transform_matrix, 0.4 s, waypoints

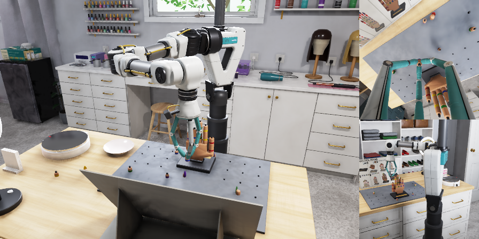R 499 -452 146, 1 0 -100, -97 25 -1, 10, tips 0 -10 199, 10 6 199, -11 6 199. Base. Camera 1187 -799 611, -83 39 -40, 42 91 -1
matrix: -0.250 -0.968 0.009 0.499 -0.968 0.250 -0.002 -0.452 -0.001 -0.009 -1.000 0.146; gripper: 0.010; thumb: 0.000 -0.010 0.199; index: 0.010 0.006 0.199; middle: -0.011 0.006 0.199
base: 0.000 0.000 0.000

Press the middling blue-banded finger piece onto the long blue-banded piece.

matrix: -0.244 -0.970 0.001 0.417 -0.970 0.244 -0.002 -0.393 0.001 -0.002 -1.000 0.215; gripper: 0.000; thumb: 0.000 -0.001 0.195; index: -0.002 -0.001 0.193; middle: 0.002 -0.001 0.194
